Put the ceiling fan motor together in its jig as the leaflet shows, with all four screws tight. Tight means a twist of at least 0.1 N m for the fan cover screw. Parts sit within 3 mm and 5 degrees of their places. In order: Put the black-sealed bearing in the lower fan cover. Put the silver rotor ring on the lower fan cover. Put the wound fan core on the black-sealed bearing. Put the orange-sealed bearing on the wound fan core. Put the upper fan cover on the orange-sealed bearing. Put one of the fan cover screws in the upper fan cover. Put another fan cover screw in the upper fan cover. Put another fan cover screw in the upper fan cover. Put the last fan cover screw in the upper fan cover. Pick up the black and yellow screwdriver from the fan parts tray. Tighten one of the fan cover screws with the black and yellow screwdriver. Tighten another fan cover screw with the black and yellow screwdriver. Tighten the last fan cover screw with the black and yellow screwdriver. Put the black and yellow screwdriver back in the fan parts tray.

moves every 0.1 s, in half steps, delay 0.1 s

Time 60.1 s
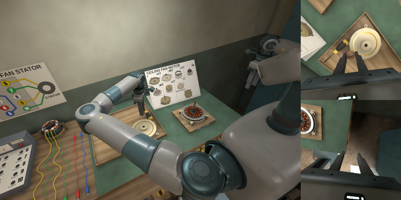C540 R651644443500600500590500543052e723600405 L480671427500600500483500401034e438602353

L626472506
L627472505
L627472505
L626472506
L627472505
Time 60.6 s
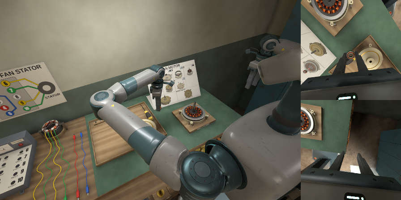C540 R651644443500600500590500543052e723600405 L507665429500600500483500401034e449598367

L627472505
L627472505
L626472506
L626472506
L626470506
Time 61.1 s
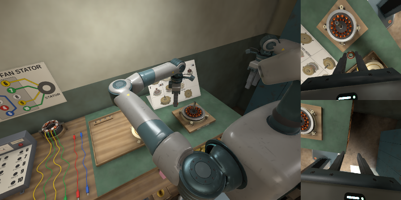C540 R651644443500600500590500543052e723600405 L535660431500600499483499401034e466594381

L622474504
L610476504
L588488503
L558504501
L531516498
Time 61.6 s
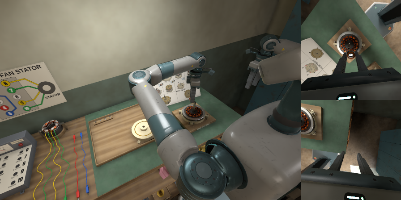C540 R651644443500600500590500543052e723600405 L560655433499600499483499401034e486591391

L511514498
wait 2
L500498497
hold
L500500497
L499502499501500499500
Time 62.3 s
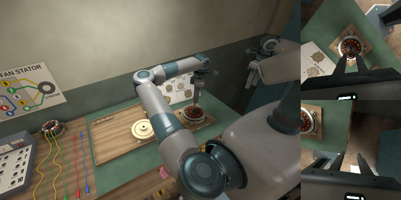C540 R651644443500600500590500543052e723600405 L564657433500600500483500401034e489592393

L499506499
L497508497
L499508496
L499508496
L500508497
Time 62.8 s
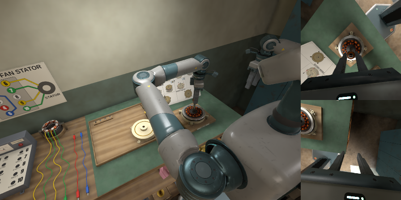C540 R651644443500600500590500543052e723600405 L564659433500600500483500401034e489593392

L500508497
L500508497
L500508497
L500508497
L500508497
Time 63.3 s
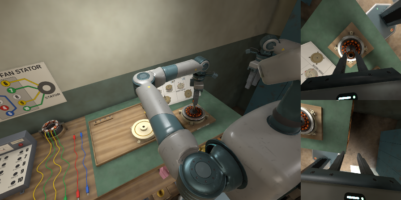C540 R651644443500600500590500543052e723600405 L564661433500600500483500401034e489594393

hold
L499502499
hold
hold
hold
L500518497
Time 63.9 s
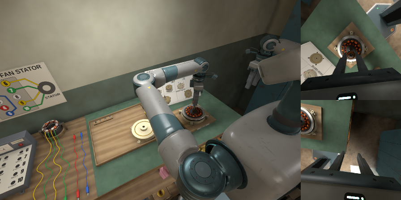C540 R651644443500600500590500543052e723600405 L564662433500600500483500401034e489595393

L500540497
L499564496
L500572497
L500560497
L500544497
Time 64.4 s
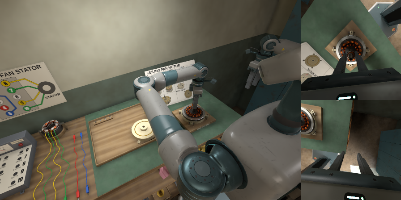C540 R651644443500600500590500543052e723600405 L564672433500600500483500401034e489601393

L500526497
L500518497
L500512497
L499510499
hold
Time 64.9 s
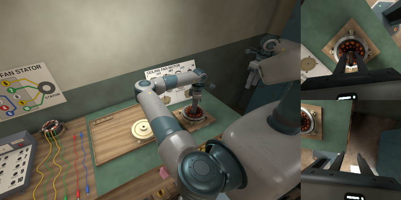C540 R651644443500600500590500543052e723600405 L564679433500600500483500401033e489605393

hold
hold
L500500497501500501531
hold
hold
